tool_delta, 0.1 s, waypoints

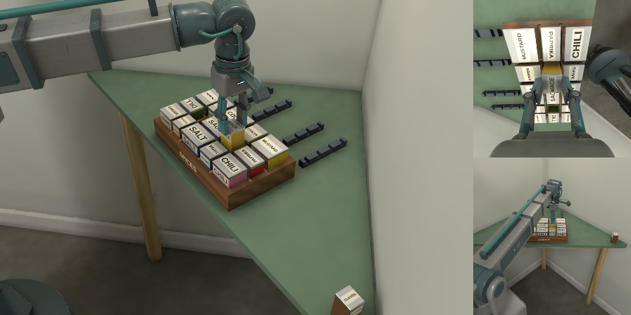R -7 581 764, 0 100 0, -81 0 -59, 34. Camera 711, 0 66 75, 100 0 0

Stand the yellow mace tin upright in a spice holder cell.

R501500501500500500491
